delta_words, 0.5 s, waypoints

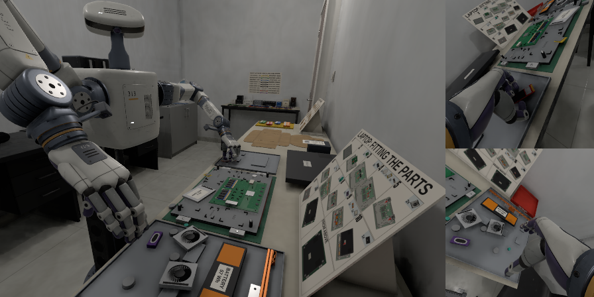R -182 230 319, 0 100 0, 94 0 -34, 96, tips 15 -12 123, 21 106 124, 4 106 125, -13 107 122, -28 104 102. L 40 389 1016, 0 97 -22, -52 19 83, 18, tips 17 -24 106, 17 -70 108, 6 -44 74, -9 -40 66, -21 -39 59. Base. Camera 380, 1 30 95, 100 -3 0

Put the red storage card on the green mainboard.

R right 0 L right 0 tipaway 0 close 7t500495500i500505500m500500500r500500500l500500500 B500500500
